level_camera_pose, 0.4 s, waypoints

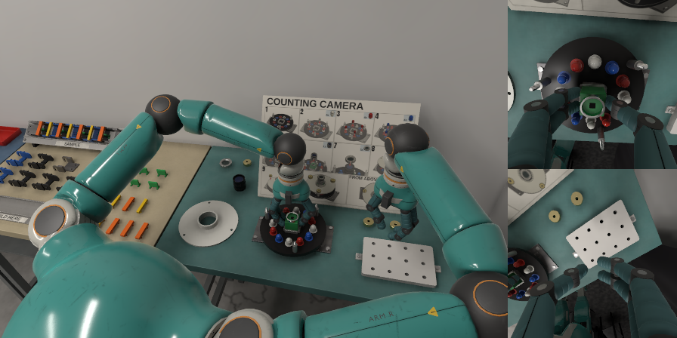R 239 653 530, 0 100 0, 71 0 -71, 13, tips 0 -15 146, 12 15 146, -12 15 147. L 33 729 637, 0 100 1, 97 0 -25, 31, tips 0 25 146, 12 -24 147, -12 -24 147. Base. Camera 789, -6 65 76, 100 9 0
R560663383500600500571500429013t500500500i500500500m500500500 L508682409500600501597500475031t500500500i500500500m500500500 B500500500

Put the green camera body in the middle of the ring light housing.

R560663383500600500571500429014 L505675412500600501599500483057t500516500i500485500m500485500
